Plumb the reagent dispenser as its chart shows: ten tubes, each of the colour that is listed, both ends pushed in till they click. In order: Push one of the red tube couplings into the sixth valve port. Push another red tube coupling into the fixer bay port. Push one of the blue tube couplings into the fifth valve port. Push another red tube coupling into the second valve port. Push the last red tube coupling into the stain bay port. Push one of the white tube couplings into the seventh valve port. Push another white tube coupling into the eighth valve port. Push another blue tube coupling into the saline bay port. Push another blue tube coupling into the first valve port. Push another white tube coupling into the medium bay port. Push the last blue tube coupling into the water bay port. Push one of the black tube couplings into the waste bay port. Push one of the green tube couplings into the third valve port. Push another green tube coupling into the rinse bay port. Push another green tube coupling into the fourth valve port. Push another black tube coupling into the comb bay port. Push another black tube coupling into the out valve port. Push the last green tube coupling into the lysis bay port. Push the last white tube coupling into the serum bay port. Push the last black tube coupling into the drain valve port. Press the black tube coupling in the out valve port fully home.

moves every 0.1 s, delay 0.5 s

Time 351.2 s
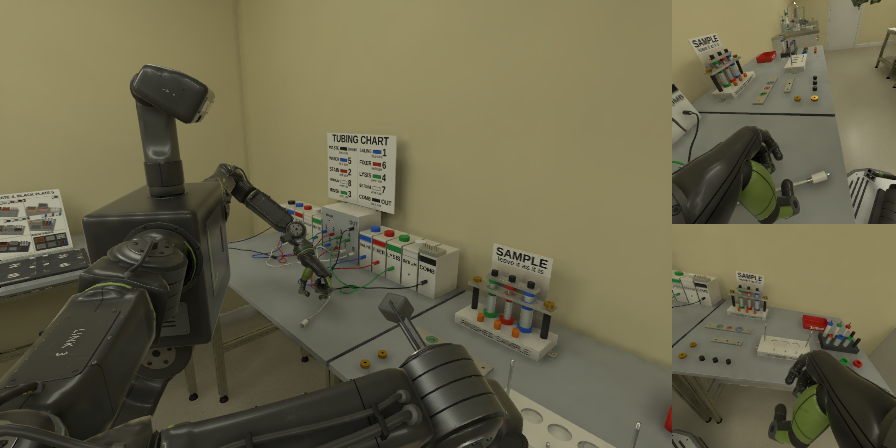C516 R532589343483590540592500539017t517524607i517569607m506543574r490540566l479539560e447549290 L479630501481590461410500543017t517475606i517430608m507457574r490460566l479461559e408548555

L499499500
L499500499
L495510492
L492521484
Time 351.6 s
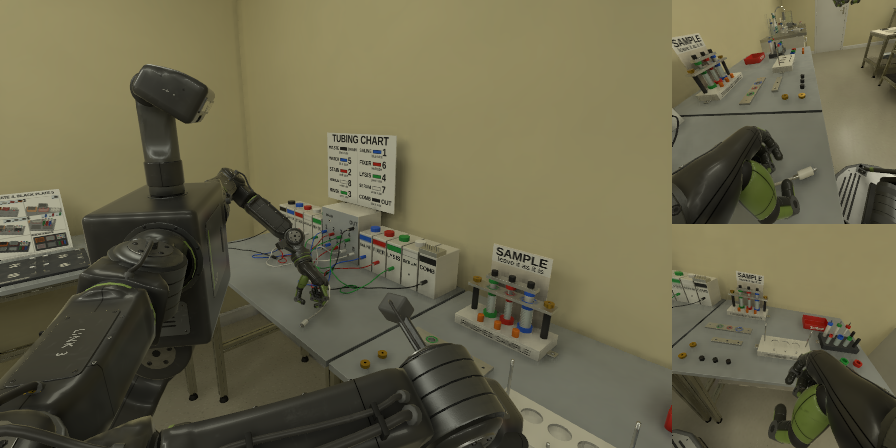C516 R532589343483590540592500539017t517524607i517569607m506543574r490540566l479539560e447549290 L477633499481590461410500544017t517475606i517430608m507457574r490460566l479461559e408549555

L492522484
L494518489
L496512494
L497507497
L499503499
L499501500
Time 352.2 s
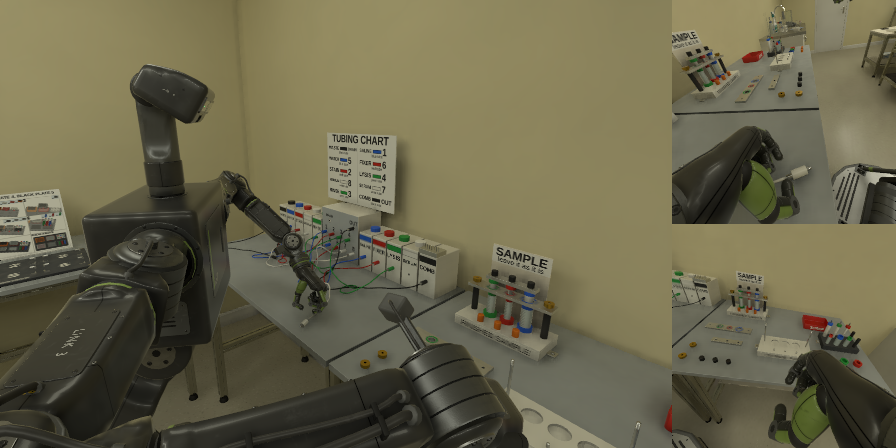C516 R532589343483590540592499539017t517524607i517569607m506543574r490540566l479539560e447549290 L475639495481590460410500544017t517475606i517430608m507457574r490460566l479461559e409555555

hold
L499499500
hold
Lt500496500i500505500
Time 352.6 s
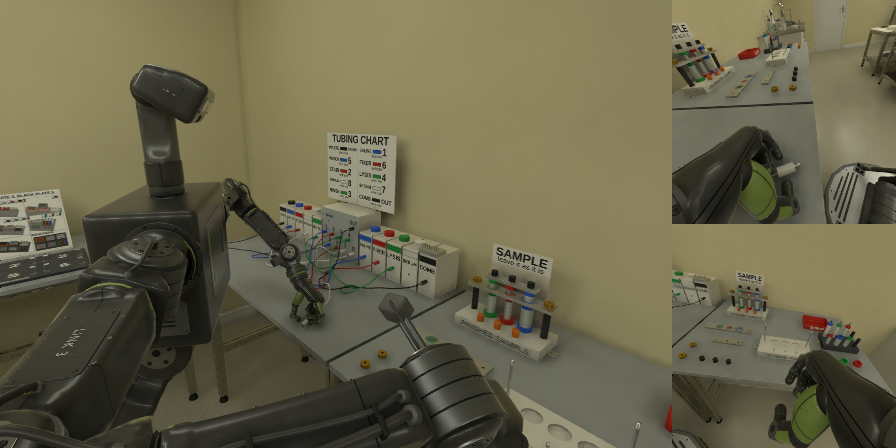C516 R532589343483590540592500539017t517524607i517569607m506543574r490540566l479539560e447549290 L473644492481590460410500544017t517475606i517430608m507457574r490460566l479461559e409558555

Lt500495500
Li500505500
Li500505500
Li500505500
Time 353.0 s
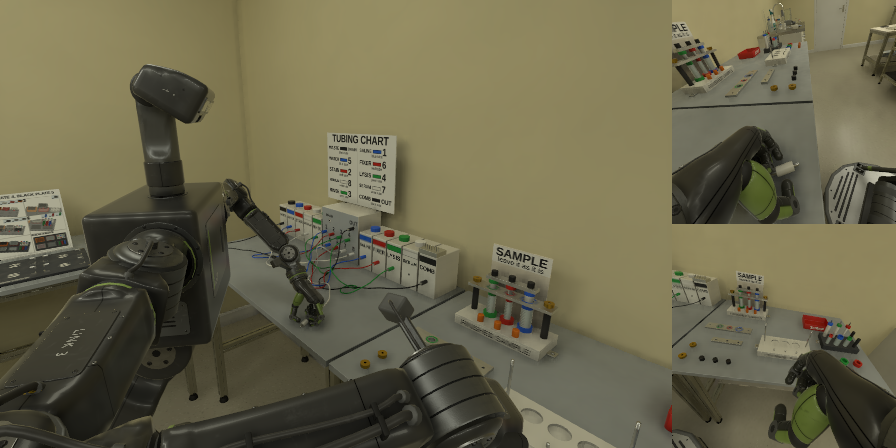C516 R532589343483590540592500539017t517524607i517569607m506543574r490540566l479539560e447549290 L473645492481590460410500544017t517475606i517430608m507457574r490460566l479461559e409558555

Lt500499500i500505500
Lt500497500i500505500
Lt500496500i501505500
Lt500496500i501505500
